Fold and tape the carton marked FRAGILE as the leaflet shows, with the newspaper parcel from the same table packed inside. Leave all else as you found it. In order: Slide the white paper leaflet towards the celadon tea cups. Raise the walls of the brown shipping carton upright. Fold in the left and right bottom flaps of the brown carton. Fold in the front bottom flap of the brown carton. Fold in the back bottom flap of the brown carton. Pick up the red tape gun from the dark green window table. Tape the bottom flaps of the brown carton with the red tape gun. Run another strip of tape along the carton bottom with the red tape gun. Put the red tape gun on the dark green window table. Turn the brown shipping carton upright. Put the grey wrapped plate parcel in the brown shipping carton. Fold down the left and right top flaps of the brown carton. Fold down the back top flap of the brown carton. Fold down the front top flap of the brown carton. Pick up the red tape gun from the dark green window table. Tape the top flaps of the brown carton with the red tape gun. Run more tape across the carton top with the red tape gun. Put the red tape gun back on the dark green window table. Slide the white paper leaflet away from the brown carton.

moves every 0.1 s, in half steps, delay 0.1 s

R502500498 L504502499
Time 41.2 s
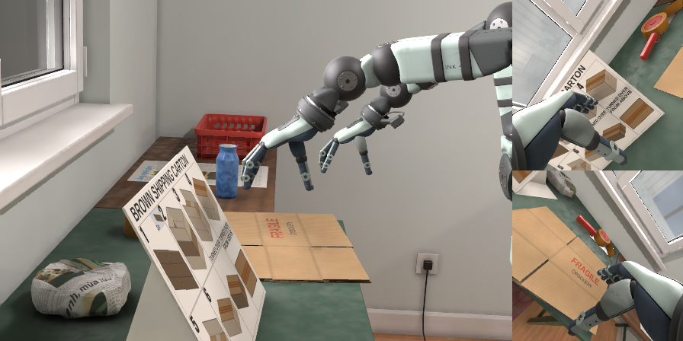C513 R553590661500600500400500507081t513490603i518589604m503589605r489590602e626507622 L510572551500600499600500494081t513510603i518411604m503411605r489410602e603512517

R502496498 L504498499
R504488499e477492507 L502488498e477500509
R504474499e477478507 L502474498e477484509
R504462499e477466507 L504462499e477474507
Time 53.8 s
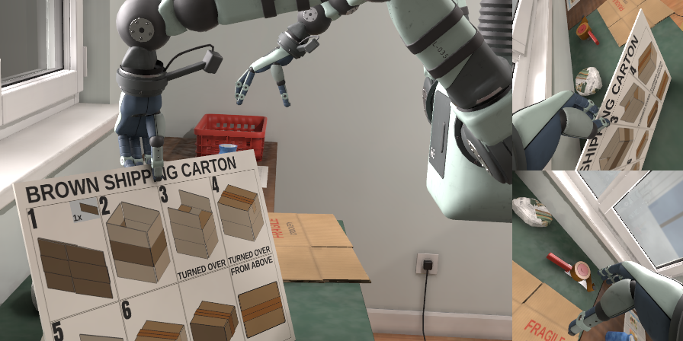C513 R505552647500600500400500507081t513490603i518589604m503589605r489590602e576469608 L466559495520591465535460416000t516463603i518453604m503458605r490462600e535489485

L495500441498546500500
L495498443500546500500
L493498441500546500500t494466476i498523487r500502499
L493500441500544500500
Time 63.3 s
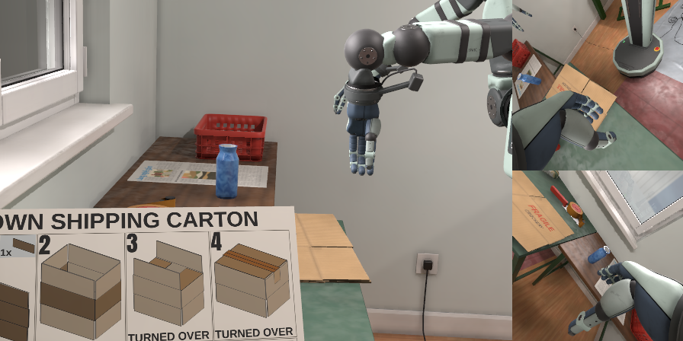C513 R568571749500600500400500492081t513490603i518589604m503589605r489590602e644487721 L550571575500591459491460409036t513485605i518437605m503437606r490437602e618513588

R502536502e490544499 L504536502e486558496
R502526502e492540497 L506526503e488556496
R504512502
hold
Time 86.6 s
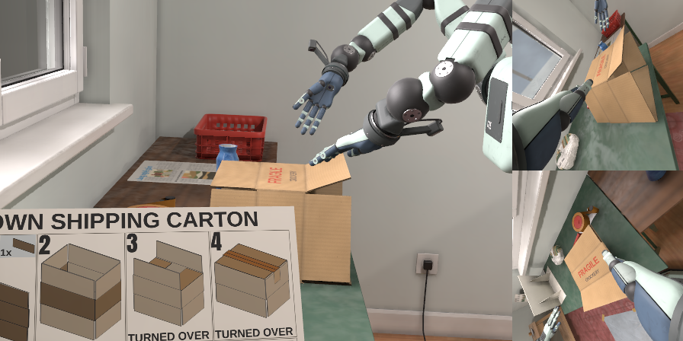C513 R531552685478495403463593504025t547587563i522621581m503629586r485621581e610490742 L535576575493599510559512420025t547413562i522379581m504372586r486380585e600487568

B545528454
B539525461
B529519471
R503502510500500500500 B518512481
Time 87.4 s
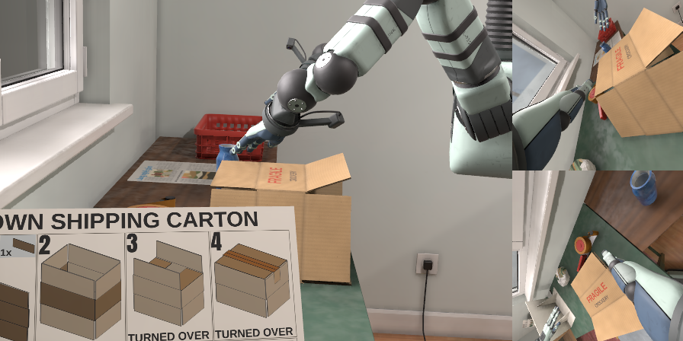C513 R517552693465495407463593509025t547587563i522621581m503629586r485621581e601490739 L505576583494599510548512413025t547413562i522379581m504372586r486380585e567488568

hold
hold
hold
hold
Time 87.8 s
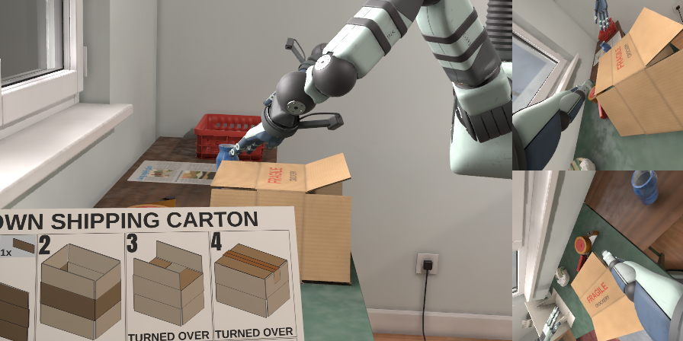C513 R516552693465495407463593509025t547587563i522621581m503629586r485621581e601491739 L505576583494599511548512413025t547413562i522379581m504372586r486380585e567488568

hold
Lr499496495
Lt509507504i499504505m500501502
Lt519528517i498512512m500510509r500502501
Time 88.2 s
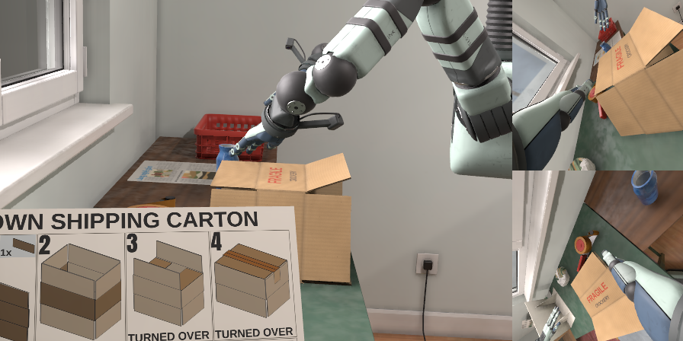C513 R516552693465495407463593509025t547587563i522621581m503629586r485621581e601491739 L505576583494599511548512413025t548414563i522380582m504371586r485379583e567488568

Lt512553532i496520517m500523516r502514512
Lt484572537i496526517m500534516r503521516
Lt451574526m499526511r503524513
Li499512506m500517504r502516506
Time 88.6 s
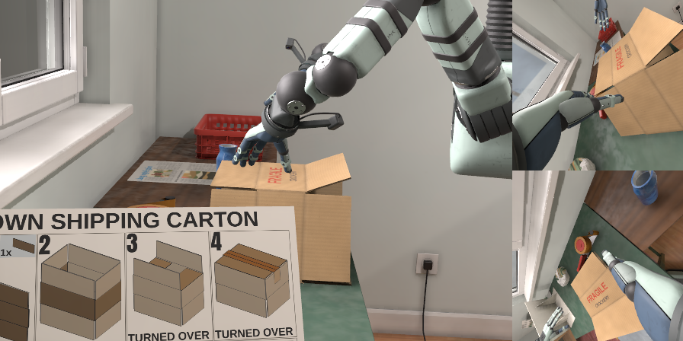C513 R516552693465495407463593509025t547587563i522621581m503629586r485621581e601491739 L505576583494599511548512413066t544484604i518406602m504404604r488400601e567488568

Lt471527500m500507501
Lr501503500
Lt495504499
Ri500499501
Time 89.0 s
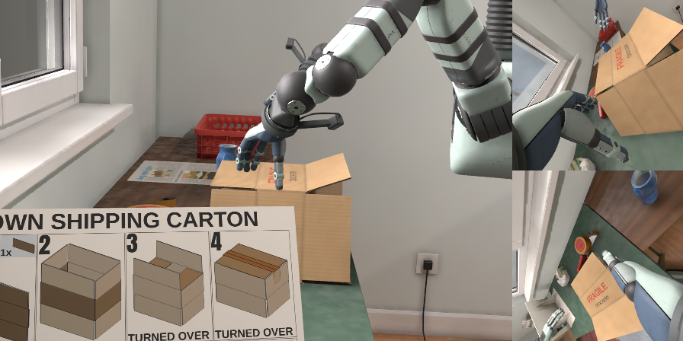C513 R516552693465495407463593509025t547587563i522621581m503629586r485621581e601491739 L505576583494599511548512413081t515510604i518410604m504410605r490410602e567488568

Rt509494503i499495505m500498501r500500501
Rt519473517i498486513m500490509r501496505
Rt512447532i497478517m500478515r502489510
Rt483427538i497478514m500469515r504477517
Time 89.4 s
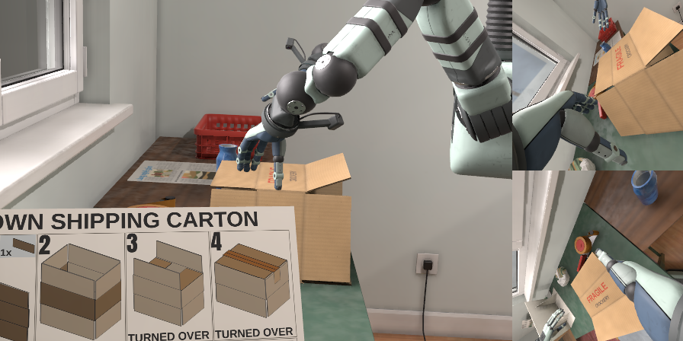C513 R516552693465495407463593509035t564564578i520606596m503618595r486617587e601491739 L505576583494599511548512413081t513511603i518411604m504410605r490410603e567488568

Rt451426526i497483509m500474511r504473516
Rt454451511m500483505r502481510
Rt471473499r501490504
Rt489489497m500496500
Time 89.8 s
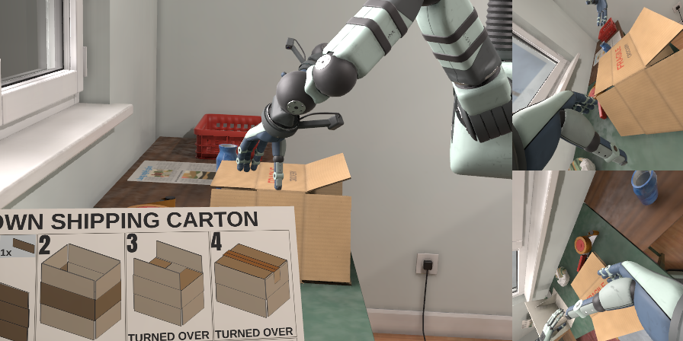C513 R516552693465495407463593509081t517494605i517589604m503591606r489592602e601491739 L505576583494599511548512413081t513511603i518411604m504410605r490410603e567488568

Rt495495499
Rr500499500
Rt499500500
hold
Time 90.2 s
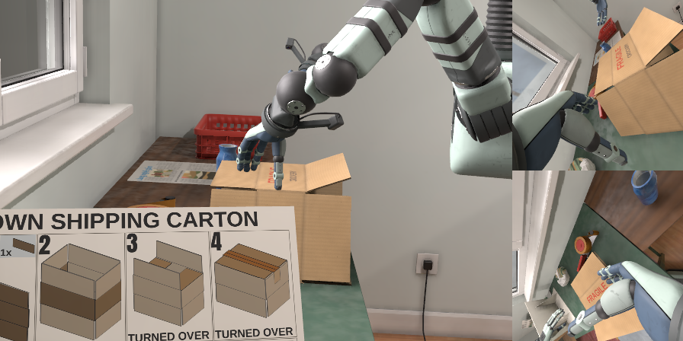C513 R516552693465495407463593509081t513489603i517589604m503590605r489590602e601491739 L505576583494599511548512413081t513511603i518411604m504410605r490410603e567488568

hold
hold
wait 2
R504514499501498504500 L508506501510488487500
R504530497503496506500 L514512498522476473500
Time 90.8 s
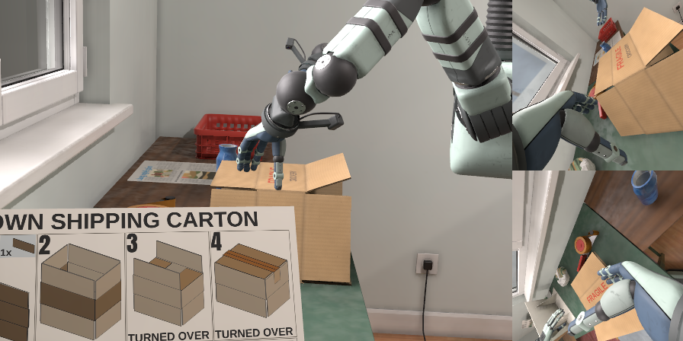C513 R516552693465495406463592509081t513489603i517589604m503590605r489590602e601491739 L505576583495599511549512414081t513511603i518411604m504410605r490410603e567488567

R501538494503494506500 L517514496526472467500
R501540496503494508500 L516514498526472467500
R502540498503494508500 L518512500526472467500
R504538499503494508500 L518512500526472467500
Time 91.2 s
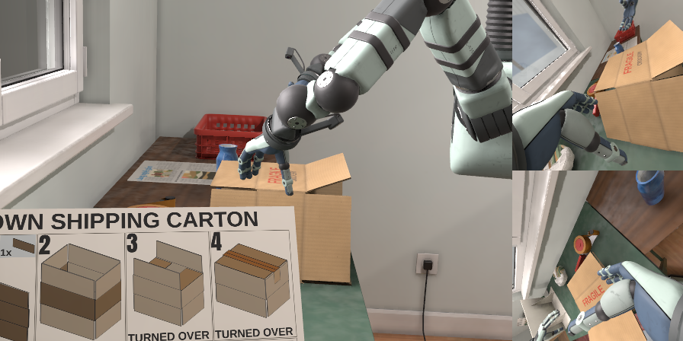C513 R517561692469496405457590510081t513489603i517589604m503590605r489590602e596495740 L509579582515594532569513429081t513511603i518411604m504410605r490410603e568494557

R504538497503496508500 L518512500526472467500
R506538497503496506500 L520514499526472467500
R504538497503494506500 L522516499524472467500
R502536498503494508500 L522516499524474467500
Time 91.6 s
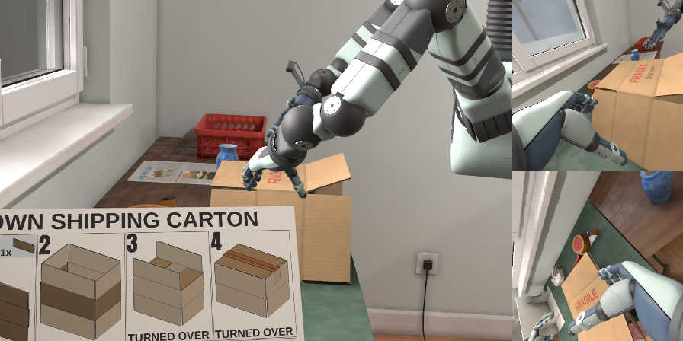C513 R517569691473497404452587510081t513489603i517589604m503590605r489590602e591500741 L513582582528580554585506447081t513511603i518411604m504410605r490410603e570500549

R502536496503494508500 L520516499526474469500
R505538495503496506500 L520516499526472469500
R505538495503496506500 L520516499526472467500
R504538497503494508500 L520516499524472467500e501536474
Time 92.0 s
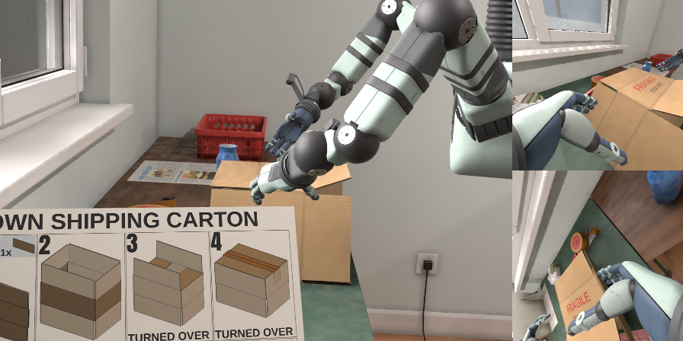C513 R517577689477498403447584511081t513489603i517589604m503590605r489590602e586506741 L517585582532559574594492466081t513511603i518411604m504410605r490410603e573507541

R502538496503494508500 L520518499524472467500e494532483
R502540496503494508500 L522516501526472467500e494530485
R504538497503494508500 L522516501526472467500e503532480
R507538495503496506500 L522516501524472467500e503532480
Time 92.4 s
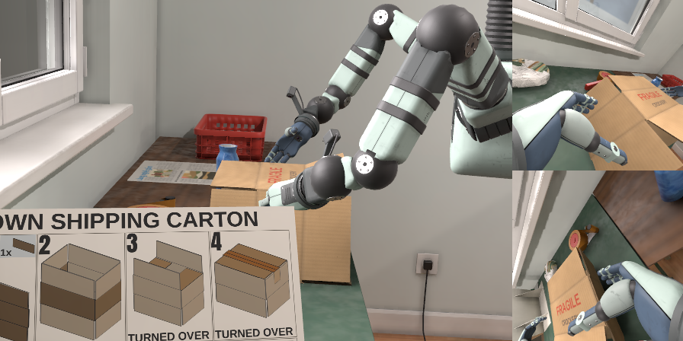C513 R518585688482499402441580510081t513489603i517589604m503590605r489590602e582513742 L520588582526536590595473483081t513511603i518411604m504410605r490410603e572511538

R505538493503496506500 L524516501526472469500e500530484
R503538494503494508500 L524516501526472469500
R501536496503494508500 L524516501526474467500
R502536498503496508500 L520518503524476469500
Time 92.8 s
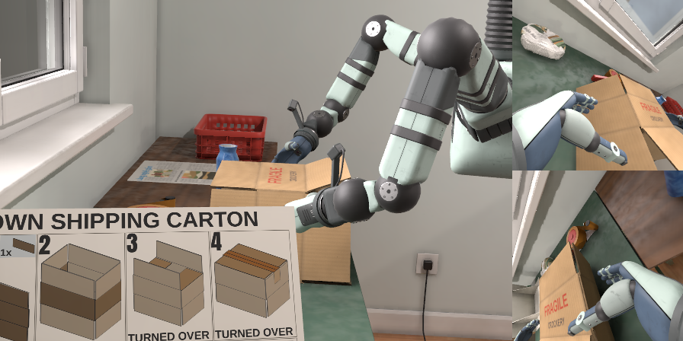C513 R518594686486500401437577509081t513489603i517589604m503590605r489590602e578520741 L525592582512512599588452496081t513511603i518411604m504410605r490410603e574516535

R502536496503496508500 L487534506514484472500
R502536496503494506500 L453552508503494474500
R502538496503494506500 L435560506497500477500
R502534498503496506500 L437554502497500479500
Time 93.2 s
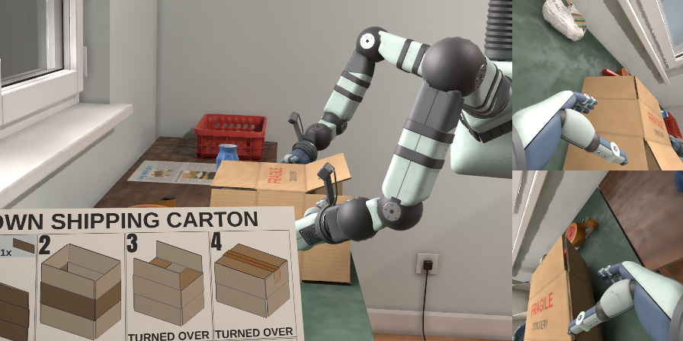C513 R518602685490502401432573508081t513489603i517589604m503590605r489590602e575527741 L519600583504502600576435498081t513511603i518411604m504410605r490410603e572526532

R504520501501498504500 L462530499498498488500
hold
hold
R502500502
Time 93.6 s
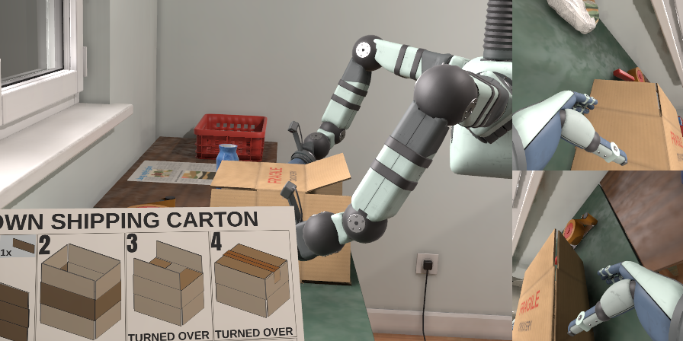C513 R519605685491503400430571508081t513489603i517589604m503590605r489590602e574530741 L512606582503502600570429500081t513511603i518411604m504410605r490410603e572530531

hold
hold
hold
R502500502 L505496505
R500500502
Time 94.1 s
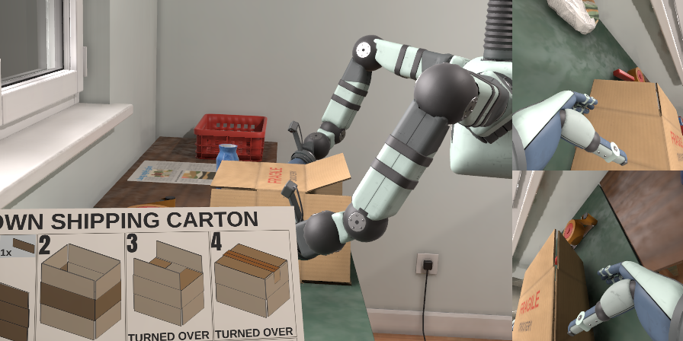C513 R519605685491503400430571508081t513489603i517589604m503590605r489590602e574530741 L512606583503503600571429500081t513511603i518411604m504410605r490410603e571530532

hold
hold
hold
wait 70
R500500484
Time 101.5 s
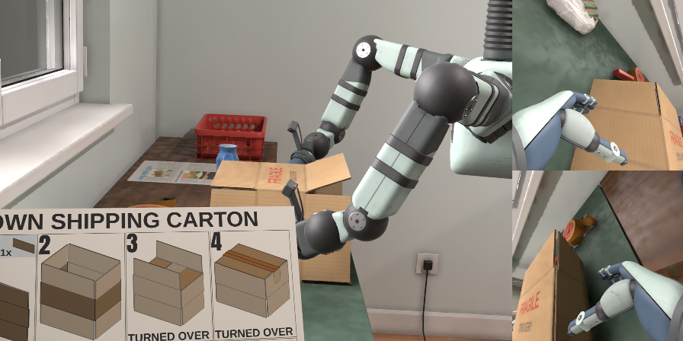C513 R518605685491503400430571508081t513489603i517589604m503590605r489590602e574530741 L512606583503503600571429500081t513511603i518411604m504410605r490410603e571530532

R497500463
R498502455
R501502458
R501500458
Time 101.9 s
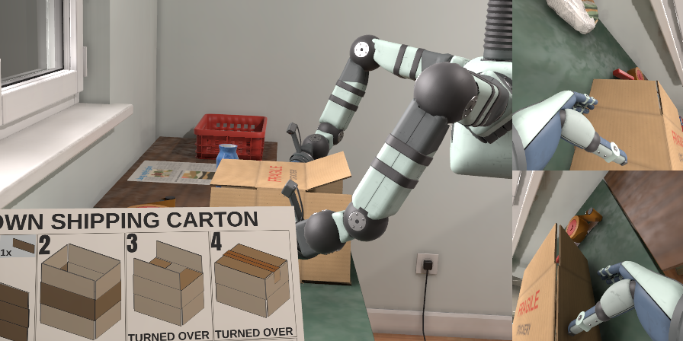C513 R517605676491503400430571508081t513489603i517589604m503590605r489590602e572530737 L512606583503503600571429500081t513511603i518411604m504410605r490410603e571530532

R502498456
R502498454
R500500454
R500500454500498502500
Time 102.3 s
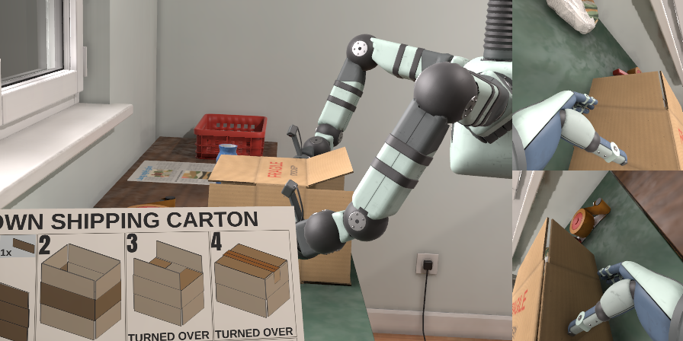C513 R517605666491503400430571508081t513489603i517589604m503590605r489590602e569529732 L512606583503503600571429500081t513511603i518411604m504410605r490410603e571530532

R499500458
R500500470e486498468 L505498509
R502502482 L506498515
R502502488 L506500517
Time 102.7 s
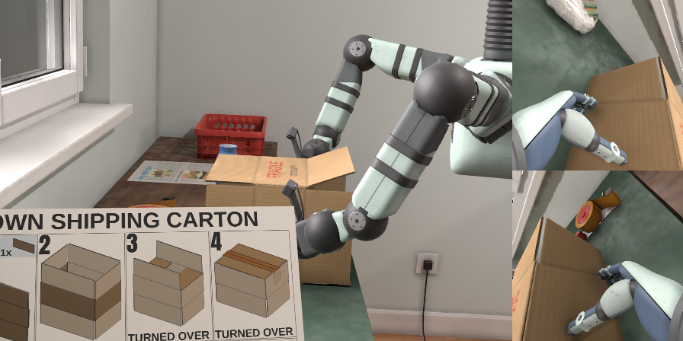C513 R517605659492502400429570507081t513489603i517589604m503590605r489590602e567529727 L512606584503503600571429500081t513511603i518411604m504410605r490410603e571530532

R503502490 L508500517
R501500490t499501500 L506500517
R502500488 L506500517m499500500
R501500492t500503501
